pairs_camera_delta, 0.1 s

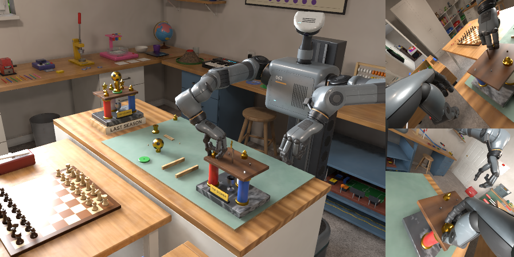R 82 91 1340, 0 92 40, 91 16 -38, 20, tips 16 28 124, 25 65 125, 6 63 126, -13 40 66. L 325 93 1157, -2 91 41, 89 -17 43, 35, tips 17 -21 123, 26 -72 124, 6 -72 124, -13 -40 66. Base. Camera 799, 2 -91 -40

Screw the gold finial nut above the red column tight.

R: position x=+0 y=+1 z=+0 grip=-17 thumb thumb_x=+3 thumb_y=+21 thumb_z=-8 index index_x=+0 index_y=-9 index_z=-4 middle middle_x=+0 middle_y=-9 middle_z=-5 ring ring_x=+0 ring_y=+0 ring_z=-2 | L: position x=+0 y=+0 z=+0 grip=-1 thumb thumb_x=+0 thumb_y=+0 thumb_z=+0 index index_x=+0 index_y=+0 index_z=+1 middle middle_x=+0 middle_y=-1 middle_z=+0 ring ring_x=+0 ring_y=+0 ring_z=+0 | base forward=+0 left=+0 turn_left=+0.0
